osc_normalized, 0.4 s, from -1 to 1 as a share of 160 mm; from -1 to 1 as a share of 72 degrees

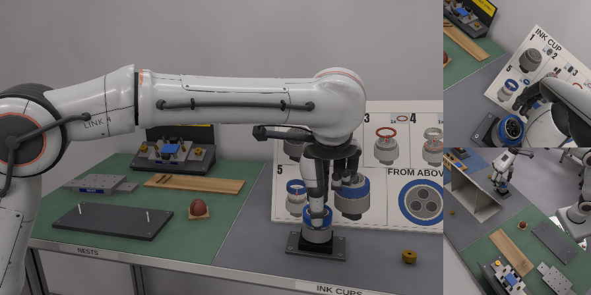R 623 -267 978, 5 1 -100, 90 43 5, 74, tips 21 18 177, 34 114 178, 9 114 178, -14 57 94, -31 55 85. Camera -6 -560 1350, 72 62 -33, 64 -77 -6

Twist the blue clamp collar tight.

[-0.016, -0.004, -0.055, 0.017, -0.100, 0.001, -0.09, 0.000, 0.000, 0.000, 0.000, 0.000, 0.000, 0.000, 0.000, 0.000, 0.000, 0.000, 0.000, 0.000, 0.000, 0.000]
